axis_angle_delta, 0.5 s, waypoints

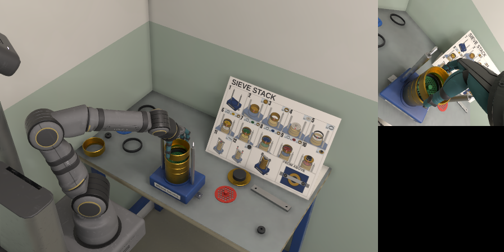R 374 -80 180, 0 0 -100, 100 0 0, 79, tips 13 -8 104, 18 83 105, 4 84 105. Base. Camera -506 -713 1207, 63 42 -65, 56 -83 1

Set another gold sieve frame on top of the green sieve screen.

position: 0.2 0.1 -1.3; gripper: 6.4; thumb: 0.1 2.1 0.3; index: -0.1 -1.5 0.2; middle: 0.1 -0.8 0.0
base: 0.0 0.0 0.0
